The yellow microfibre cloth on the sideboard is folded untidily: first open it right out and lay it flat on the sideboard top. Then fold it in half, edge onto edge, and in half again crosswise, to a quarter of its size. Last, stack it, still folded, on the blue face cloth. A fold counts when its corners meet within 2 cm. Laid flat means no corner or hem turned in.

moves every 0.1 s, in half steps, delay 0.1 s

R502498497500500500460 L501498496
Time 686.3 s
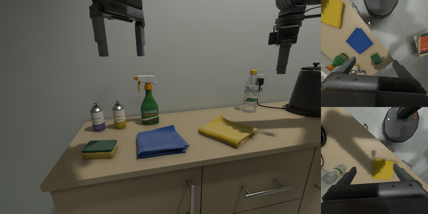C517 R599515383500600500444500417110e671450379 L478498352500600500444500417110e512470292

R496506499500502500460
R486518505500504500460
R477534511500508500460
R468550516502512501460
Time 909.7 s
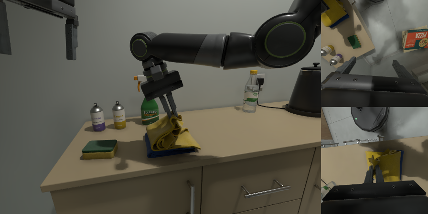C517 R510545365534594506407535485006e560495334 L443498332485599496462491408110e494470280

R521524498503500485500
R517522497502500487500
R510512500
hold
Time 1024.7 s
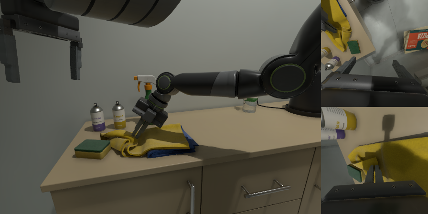C517 R475565377443582503582557495004e571512342 L443509332485599496462491408110e494482280

hold
hold
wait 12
R506490499499500494530
R510482497498500489500
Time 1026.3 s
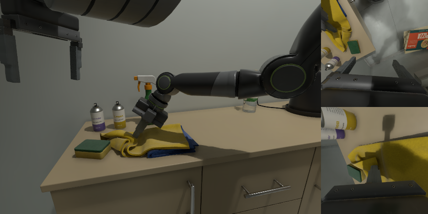C517 R475565377443582502582557495000e571512342 L443509332485599496462491408110e494482280

R514476498500500483500
R517474497500500480500
R514474498500500483500
R511482498501500488500
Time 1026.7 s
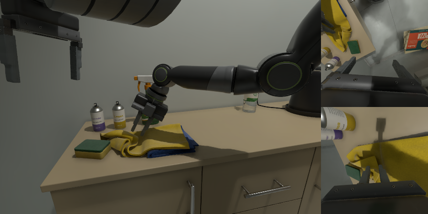C517 R478560377454589502589546495030e568510343 L443509332485599496462491408110e494482280

R507490498499500494500
hold
hold
hold
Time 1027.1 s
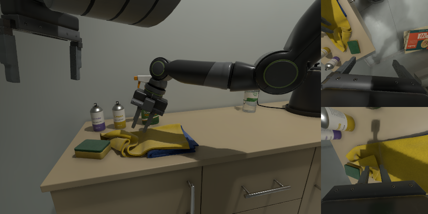C517 R479558377458591502590542494030e568510343 L443509332485599496462491408110e494482280

hold
R498502499504496495496
R494504501506490492500
R490508503508486489500
R491512506510482483500
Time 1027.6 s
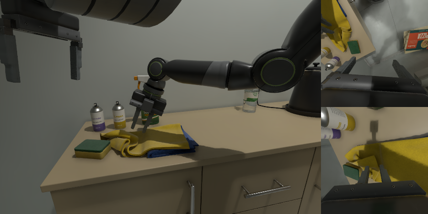C517 R478559378461592502592539500026e564507344 L443509332485599496462491408110e494482280

R488512506511480481500
R488512506513482482500
R492510504511484485500
R496510502508488489500
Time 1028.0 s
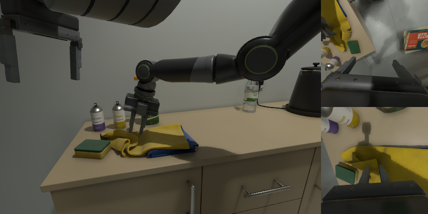C517 R474563380474596506595525516026e555500346 L443509332485599496462491408110e494482280

R497514500504494491500
R497520500502500494500
R497522500502502494500
R501518498502500494500
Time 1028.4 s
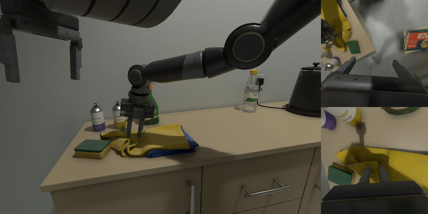C517 R473567380480598508596518520026e549492348 L443509332485599496462491408110e494482280

R504506498
hold
hold
hold
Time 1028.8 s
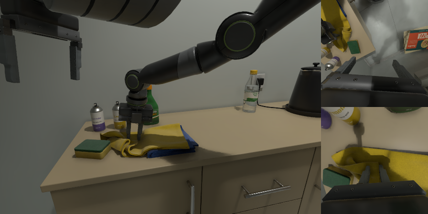C517 R473569381482598509597516521026e546490348 L443509332485599496462491408110e494482280

R507500498500500500497
hold
hold
hold
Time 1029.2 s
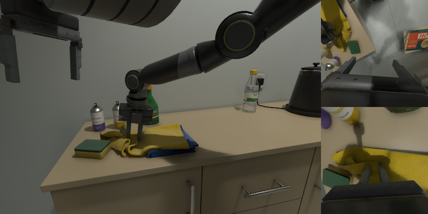C517 R473569381482598509597516521026e546490349 L443509332485599496462491408110e494482280

hold
R505498496500500500497
hold
R505496496500500500497
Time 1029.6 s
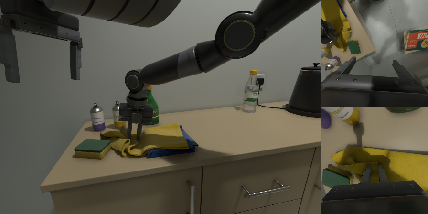C517 R473569381482598509597515521020e546489349 L443509332485599496462491408110e494482280

hold
R505498496500500500497
hold
R505496496500500503497
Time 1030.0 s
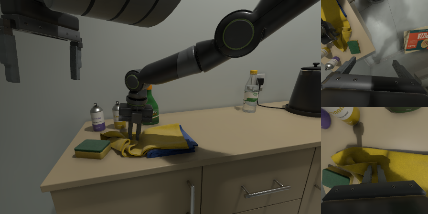C517 R473569381483598509597515521015e545488349 L443509332485599496462491408110e494482280

hold
R508498496500500500497
hold
R506496495500500500497
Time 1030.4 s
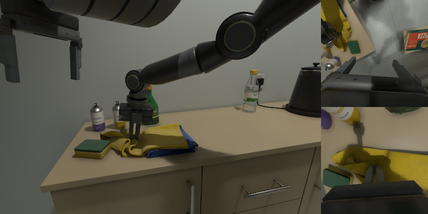C517 R473569381482598509597516521008e546490349 L443509332485599496462491408110e494482280

hold
hold
R505498496
R502498497
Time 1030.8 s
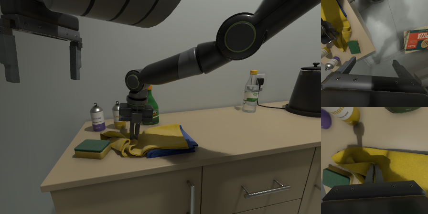C517 R473569381482598509597516521004e547490348 L443509332485599496462491408110e494482280

R502496497
R501496496
R499496494
R499496494
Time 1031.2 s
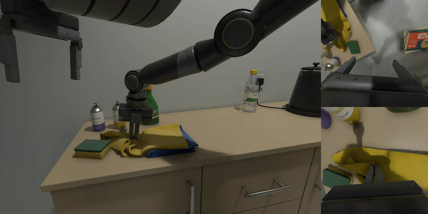C517 R472569381482598509597516521004e544487349 L443509332485599496462491408110e494482280

R499494494
hold
hold
hold
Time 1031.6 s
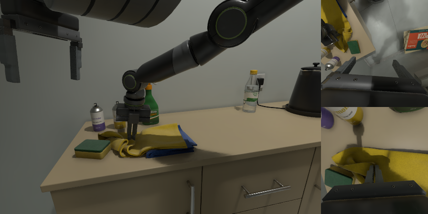C517 R470569380482598509597516521004e542483349 L443509332485599496462491408110e494482280

hold
hold
R510482493500504500500
R515468489498510499500
R521460485497514498500
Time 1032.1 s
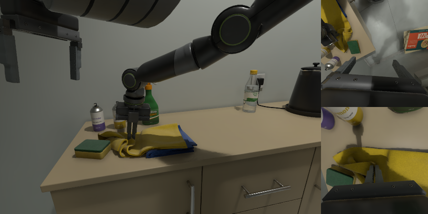C517 R471566379483598509597515517004e546490348 L443509332485599496462491408110e494482280

R522452484498516496500
R525458483498522496500
R525468483497528498500
R523472482497532498500
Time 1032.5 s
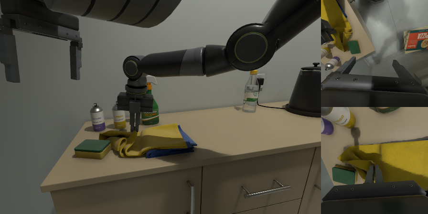C517 R476558376487599509599513500004e552498344 L443509332485599496462491408110e494482280

R524472480498534496500
R527474480496534495500
R527474480496534495500
R530476480498534496500
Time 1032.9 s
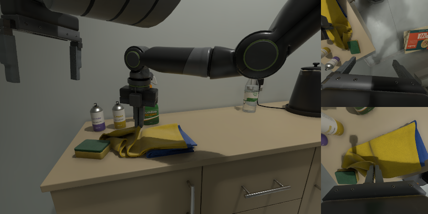C517 R481552372492599509596510474004e554501340 L443509332485599496462491408110e494482280

R530478480497534498500
R530482480495534496500
R530482480496534495500
R530486480496534495500
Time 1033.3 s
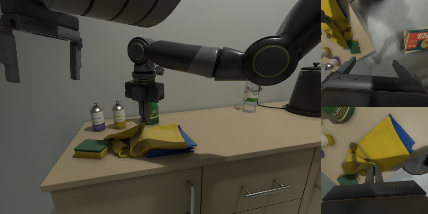C517 R488548368497600508586507450004e557505336 L443509332485599496462491408110e494482280

R529488481497534498500
R527492483496536499500
R529494484496536499500
R529496484497534500500
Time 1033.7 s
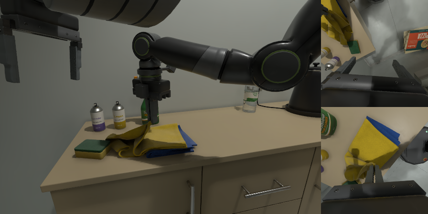C517 R494547365500600506569504428004e560507333 L443509332485599496462491408110e494482280

R527498483497534500500
R529500481494534501500
R530502482494534501500
R529504484497532500500
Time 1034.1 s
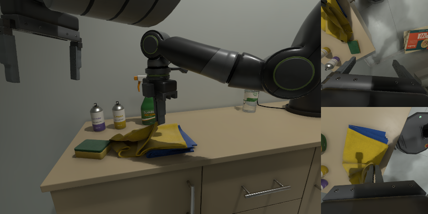C517 R500547361500600502548502412004e565511330 L443509332485599496462491408110e494482280

R526502484497530500500
R524502488496526499500
R516500492498518499500
R510500497500510500500
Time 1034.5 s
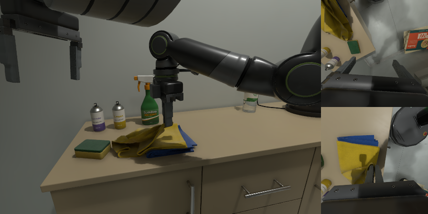C517 R504548359500600501531500405004e568513327 L443509332485599496462491408110e494481280

hold
hold
hold
R502498497
